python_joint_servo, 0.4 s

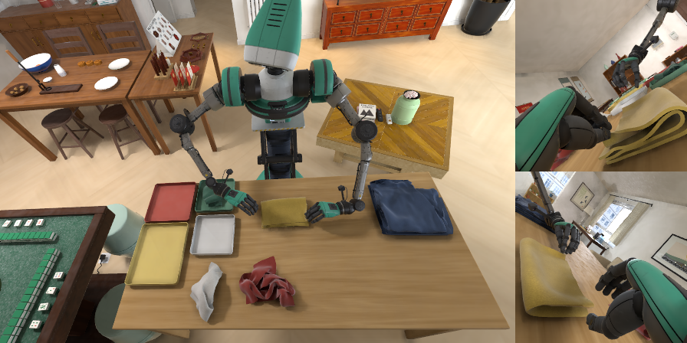R joints 43 64 -69 97 -17 25 73, 488 -144 85, 30 51 -81, 40 70 59, 37, tips 15 21 124, 21 72 125, 4 73 126, -13 73 122, -28 75 109. L joints 60 39 -93 53 8 68 51, 517 115 53, 14 -78 -61, -11 60 -79, 0, tips 15 -42 125, 22 -51 126, 4 -47 126, -13 -47 122, -28 -49 109. Torso joints 288. Base. Camera 1064 -17 1108, -61 -8 -79, -1 100 -9
right.servo_j([0.756, 1.111, -1.196, 1.697, -0.301, 0.430, 1.275])
right.gripper.move(0.037)
right.move_thumb(0.015, 0.021, 0.124)
right.move_index(0.021, 0.072, 0.125)
right.move_middle(0.004, 0.073, 0.126)
right.move_ring(-0.013, 0.073, 0.122)
right.move_little(-0.028, 0.075, 0.109)
left.servo_j([1.045, 0.677, -1.630, 0.917, 0.148, 1.186, 0.888])
left.gripper.move(0.000)
left.move_thumb(0.015, -0.042, 0.125)
left.move_index(0.022, -0.051, 0.126)
left.move_middle(0.004, -0.047, 0.126)
left.move_ring(-0.013, -0.047, 0.122)
left.move_little(-0.028, -0.049, 0.109)
torso.move(0.288)
base.move(0.000, 0.000, 0.000)

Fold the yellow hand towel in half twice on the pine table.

right.move_index(0.021, 0.073, 0.125)
right.move_middle(0.004, 0.074, 0.126)
right.move_ring(-0.013, 0.073, 0.121)
right.move_little(-0.028, 0.074, 0.109)
left.servo_j([1.045, 0.667, -1.630, 0.899, 0.147, 1.193, 0.890])
left.move_thumb(0.017, -0.060, 0.119)
left.move_index(0.020, -0.040, 0.122)
left.move_middle(0.005, -0.043, 0.123)
